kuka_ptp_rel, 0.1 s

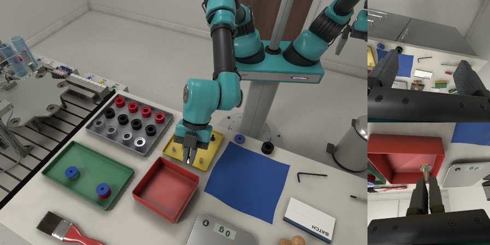R joints 3 45 68 -35 41 24, 836 -399 125, 46 -11 -88, 18 98 -3, 7. L joints -33 27 84 -17 80 17, 573 60 320, 0 0 -100, 35 94 0, 94. Camera 1213 -367 731, -64 -8 -76, -10 100 -2

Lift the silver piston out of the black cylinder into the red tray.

R: PTP_REL {A1 1.08, A2 2.18, A3 -4.56, A4 1.35, A5 1.63, A6 -2.20}
R: GRIP(0.0)
